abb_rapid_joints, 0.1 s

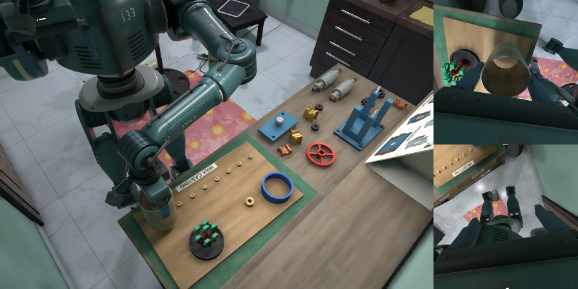R joints 136 37 -82 119 -40 100 -91, 246 -109 421, 0 0 -100, 0 -100 0, 110. L joints 93 6 -98 77 95 -83 -8, 480 -32 146, 0 0 -100, -98 -21 0, 83. Torso joints 439. Base. Camera 842 -41 808, -54 26 -80, 43 90 1
T_ROB_R: MoveAbsJ [135.8,37.3,-82.4,119.1,-40.1,100.3,-90.8], vmax, fine, tool0;
T_ROB_R: g_MoveTo 110.0;
T_ROB_L: MoveAbsJ [93.0,6.1,-97.8,76.8,94.6,-83.4,-7.8], vmax, fine, tool0;
T_ROB_L: g_MoveTo 82.6;
Set_torso [438.6];
Set_base [0.0,0.0,0.0];

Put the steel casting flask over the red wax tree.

T_ROB_R: MoveAbsJ [136.1,37.2,-82.2,118.6,-39.8,100.7,-90.9], vmax, fine, tool0;
T_ROB_L: MoveAbsJ [97.1,7.4,-95.6,71.7,98.2,-87.8,-16.3], vmax, fine, tool0;
T_ROB_L: g_MoveTo 76.9;
Set_torso [434.6];
Set_base [-0.2,0.2,0.0];
